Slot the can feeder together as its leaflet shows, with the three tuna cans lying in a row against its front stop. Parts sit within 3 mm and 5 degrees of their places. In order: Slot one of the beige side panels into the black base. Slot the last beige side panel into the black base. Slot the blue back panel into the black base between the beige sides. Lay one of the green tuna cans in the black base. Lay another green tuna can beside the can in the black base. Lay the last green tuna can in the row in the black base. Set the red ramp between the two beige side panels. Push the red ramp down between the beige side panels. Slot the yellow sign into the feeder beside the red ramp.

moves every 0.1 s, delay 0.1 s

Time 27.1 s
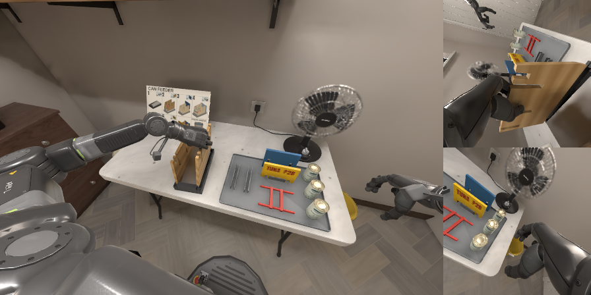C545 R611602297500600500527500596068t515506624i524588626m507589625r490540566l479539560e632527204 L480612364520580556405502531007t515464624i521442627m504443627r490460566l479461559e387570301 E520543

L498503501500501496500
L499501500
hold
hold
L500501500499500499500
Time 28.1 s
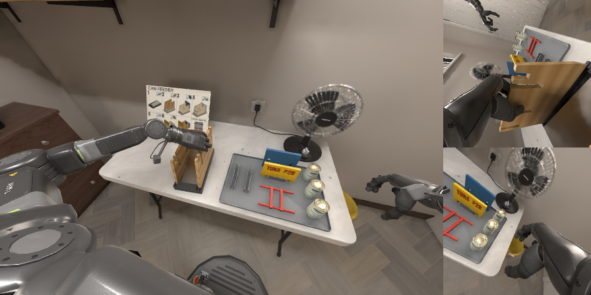C545 R611602297500600500527500596068t515506624i524588626m507589625r490540566l479539560e632527204 L480616365526580554406509532007t515464624i521442627m504443627r490460566l479461559e387571300 E520543

L496504504498499501500
L499504504498500501500
L502502505
L503501507501501500500
L501504503504501499500
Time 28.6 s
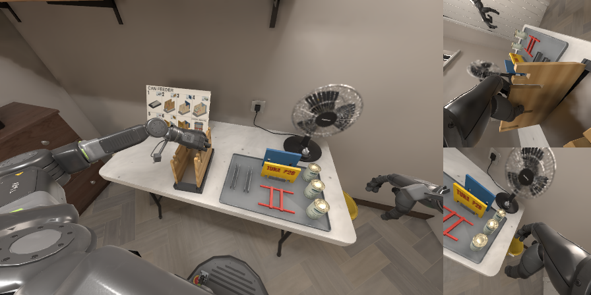C545 R611602297500600500527500596068t515506624i524588626m507589625r490540566l479539560e632527204 L479618367525582552406509532007t515464624i521442627m504443627r490460566l479461559e388572301 E520543

L499507496506500499500
L498510492504500499500
L499509493
L499508496
L500506497
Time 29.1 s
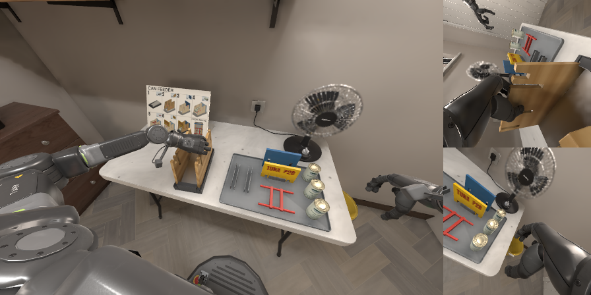C545 R611602297500600500527500596068t515506624i524588626m507589625r490540566l479539560e632527204 L478623366526579556406508533007t515464624i521442627m504443627r490460566l479461559e387573300 E520543

hold
L500501499
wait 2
Lt499498500i500504499m500504499
Lt501500500i501500500m500501500
L500500500t500501500i500499500m500499500
L500498500t500501500i499498500m500498500
L500486500i499498500m500497500
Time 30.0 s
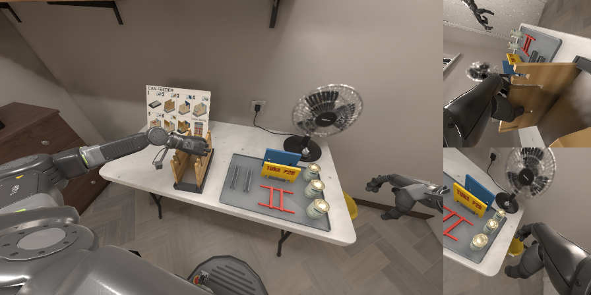C545 R611602297500600500527500596068t515506624i524588626m507589625r490540566l479539560e632527204 L478624366526579556406508533010t514467625i521441627m504442627r490460566l479461559e387574299 E520543

L501471500500499500500t500502500i499497500m500497500
L507458500499497499500t501508499i500491499m500492499
L517456500497493499500t501509499i502489499m501491498
L533469501493486498500i503493499m502493499
L547487501490480497500t500503500i503498499
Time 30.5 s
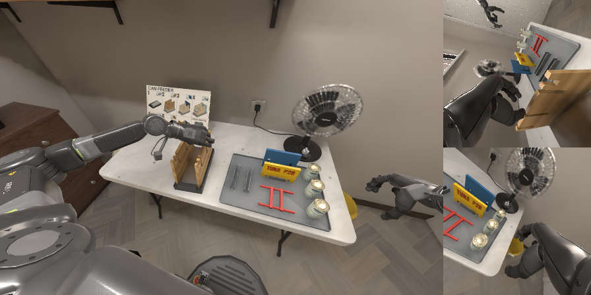C545 R611602297500600500527500596068t515506624i524588626m507589625r490540566l479539560e632527204 L483608366523580555404510526027t515474624i521431626m504433626r490460566l479461559e387570301 E520543

L556499501488476497500t500500501m501499500
L560501502488474496500
L561501503488473495500t500499500
L560502503488473495500
L560501503488473496500
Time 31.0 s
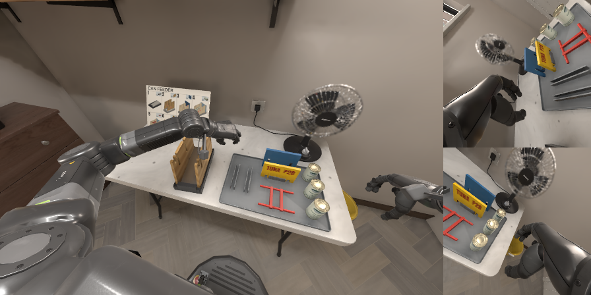C545 R611602297500600500527500596068t515506624i524588626m507589625r490540566l479539560e632527204 L510608366507590544403517482029t515475625i524431625m506431626r490460566l479461559e407579316 E520543

L558501502488473496500
L559501501488473496500
L559502502488473496500i500501500
L559503503488474496500
L558503503488474496500
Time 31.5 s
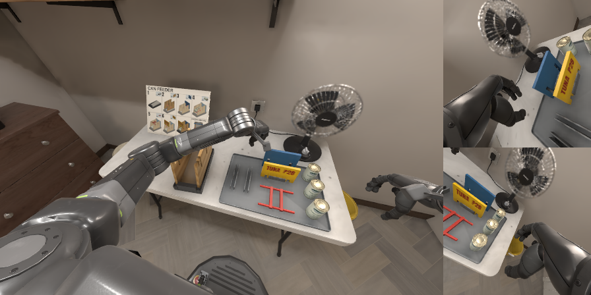C545 R611602297500600500527500596068t515506624i524588626m507589625r490540566l479539560e632527204 L540609367498597524424514437029t515475624i524431625m506431626r490460566l479461559e443588325 E520543

L558503503487474496500
L555503502487474496500e575482488
L548510500489477497500e563477487
L539516499492481498500e550476488
L523520499495488498500e530483493
